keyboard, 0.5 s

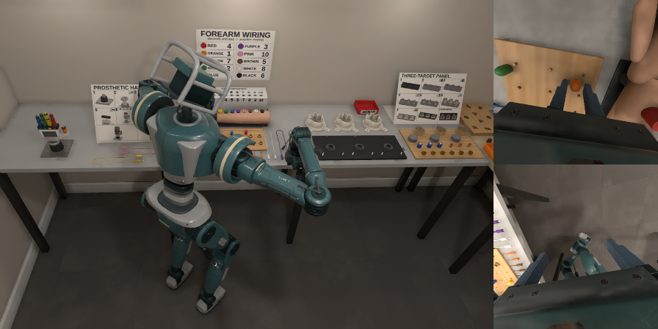R 266 1098 1065, 0 100 0, 15 0 -99, 110. L -128 1287 1542, 0 100 0, -4 0 100, 30. Base. Camera 2120, 4 71 71, 100 -6 0

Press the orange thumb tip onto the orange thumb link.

L> f6
